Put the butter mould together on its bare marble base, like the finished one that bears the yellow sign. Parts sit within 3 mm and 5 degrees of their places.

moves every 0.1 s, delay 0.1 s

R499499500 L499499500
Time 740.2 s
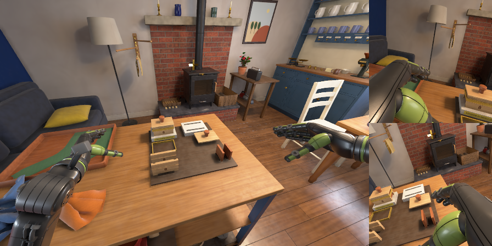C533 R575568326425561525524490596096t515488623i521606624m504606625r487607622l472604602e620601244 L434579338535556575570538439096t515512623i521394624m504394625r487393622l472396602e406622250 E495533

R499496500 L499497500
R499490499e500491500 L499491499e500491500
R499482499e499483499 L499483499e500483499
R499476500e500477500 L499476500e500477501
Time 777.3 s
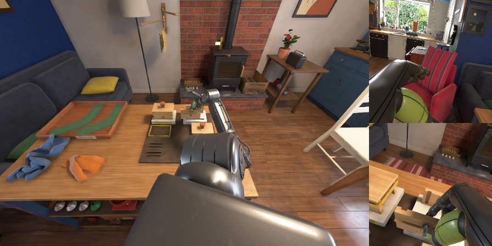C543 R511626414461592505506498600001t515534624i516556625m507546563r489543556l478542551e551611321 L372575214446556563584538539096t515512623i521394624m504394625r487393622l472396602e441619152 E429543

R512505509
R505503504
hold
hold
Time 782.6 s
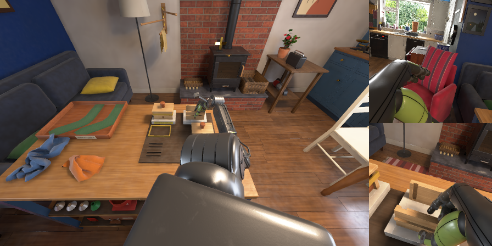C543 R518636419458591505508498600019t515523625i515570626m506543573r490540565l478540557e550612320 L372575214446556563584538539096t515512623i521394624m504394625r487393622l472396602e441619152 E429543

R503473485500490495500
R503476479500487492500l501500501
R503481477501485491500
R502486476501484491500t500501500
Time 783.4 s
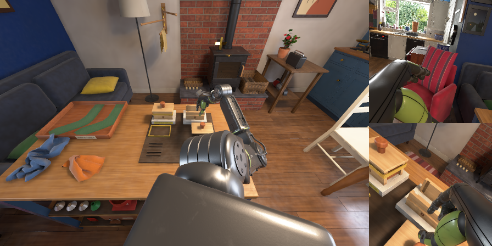C543 R522622403479598496472498596018t515524625i515570626m506543574r490540566l479539560e562605317 L372575214446556563584538539096t515512623i521394624m504394625r487393622l472396602e441619152 E429543

R502496475504484491500
R502496475504485492500t500501500
R502497475504485492500
R502498475505484492500t500501500
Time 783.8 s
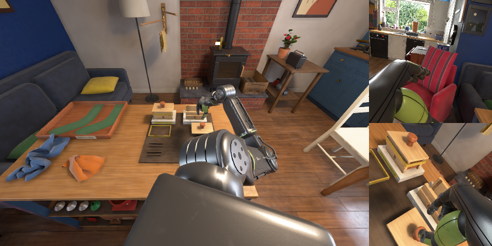C543 R523620393493600498450498586016t515525625i515569626m506543574r490540566l479539560e567603311 L372575214446556563584538539096t515512623i521394624m504394625r487393622l472396602e441619152 E429543

R502499475505484492500e513494482
R502499475506485493500
R502499475506485493500
R503500475506485493500
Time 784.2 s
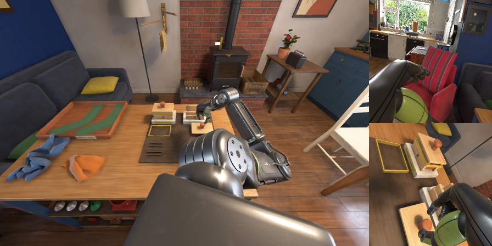C543 R525620382505600506430499572016t516525625i515569626m506543574r490540566l479539560e572602303 L372575214446556563584538539096t515512623i521394624m504394625r487393622l472396602e441619152 E429543

R503501475507484494500
R503501475508484495500e503503473
R503501475508484495500e496510472
R503502475508485495500e494511471 L499500499
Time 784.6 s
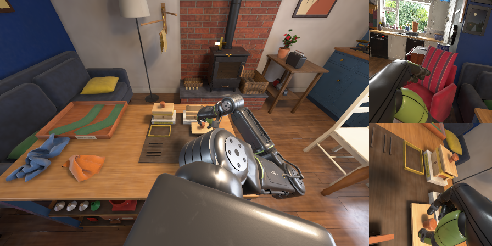C543 R527620372511598519415499553016t516525625i515569626m506543574r490540566l479539560e575602292 L372575214446556563584538539096t515512623i521394624m504394625r487393622l472396602e441619152 E429543

R503503476508485496500e497505469
R503504476508484496500
R504505476509484496500
R504506477509485497500
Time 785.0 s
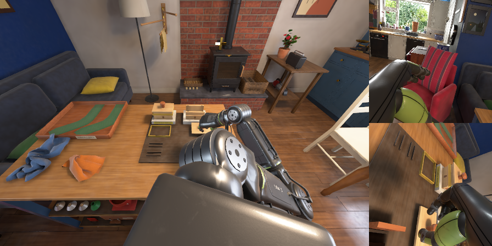C543 R528622362511593534405500532016t516525625i515569626m506543574r490540566l479539560e573604278 L372575214446556563584538539096t515512623i521394624m504394625r487393622l472396602e441619152 E429543

R504507479508486498500e497495467
R503507484507488499500e501490473
R502508490505491499500e502490481
R502507496503495499500e502494490
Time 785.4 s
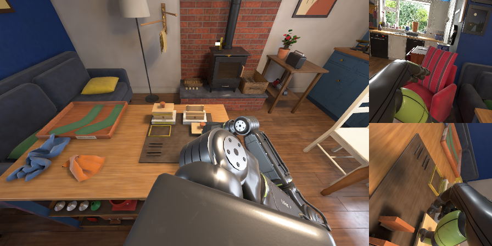C543 R530624354505588547401500511016t516525625i515569626m506543574r490540566l479539560e573602264 L372575214446556563584538539096t515512623i521394624m504394625r487393622l472396602e441619153 E429543

R500504499501498500500e501497496
hold
hold
hold
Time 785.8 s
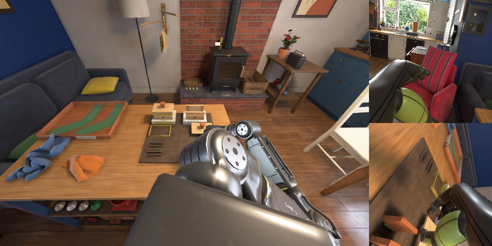C543 R530627353503587550400500506016t516525625i515569626m506543574r490540566l479539560e573600261 L372576214446556563584538539096t515512623i521394624m504394625r487393622l472396602e441619152 E429543

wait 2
R500499501
R500499502
hold
R499500500
hold
R499501500
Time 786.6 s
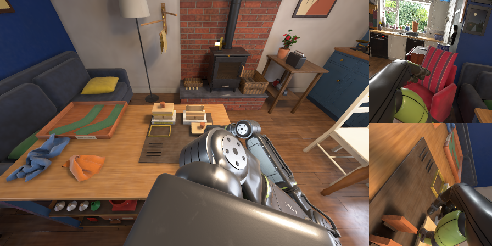C543 R530627353503587550400500506016t516525625i515569626m506543574r490540566l479539560e573600262 L372575214446556563584538539096t515512623i521394624m504394625r487393622l472396602e441619152 E429543

R500509502e503497500
R501519505500499500500e506493501
R502527507e508490503
R502529508e508490505
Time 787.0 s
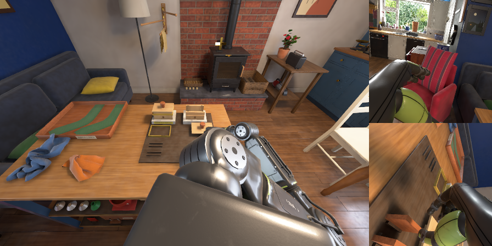C543 R531632354502587550400500505016t516525625i515569626m506543574r490540566l479539560e574599262 L372575214446556563584538539096t515512623i521394624m504394625r487393622l472396602e441619153 E429543

R501523508e502500506
R500514507e496508504
R499507504e495508502
hold
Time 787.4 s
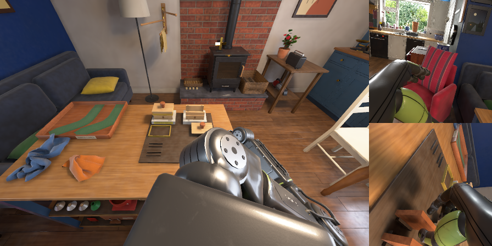C543 R531641357502587550400500505016t516525625i515569626m506543574r490540566l479539560e575599264 L372575214446556563584538539096t515512623i521394624m504394625r487393622l472396602e441619152 E429543

hold
Rt500505500i500494500
hold
Rt499505500i500493500
Rt499505500i500493500
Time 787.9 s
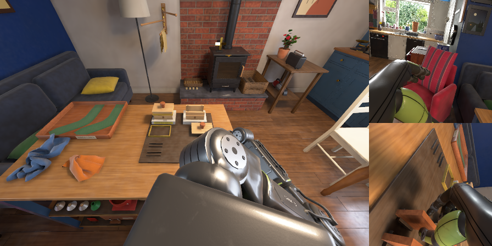C543 R531642357502587550400500505010t516529625i516565626m506543574r490540566l479539560e575599264 L372575214446556563584538539096t515512623i521394624m504394625r487393622l472396602e441619152 E429543

Rt499505500i500493500
Rt500505500i501493500
Rt500505500i501493500
Rt500501499i500496499
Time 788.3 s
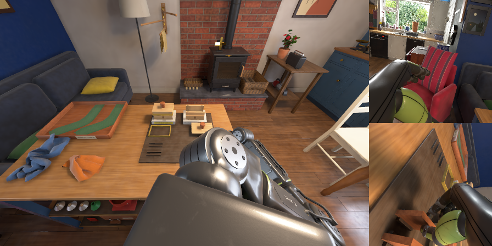C543 R531642357502587550400500505001t515534625i516557626m506543574r490540566l479539560e575599264 L372575214446556563584538539096t515512623i521394624m504394625r487393622l472396602e441619152 E429543

Rt501506498i501493497m500500499l500500499
Rt501512496i502489495m500500497r500500497l500500497
R500498500t502515495i503487495l501500497
R499492500i502487495m500500497r500500497
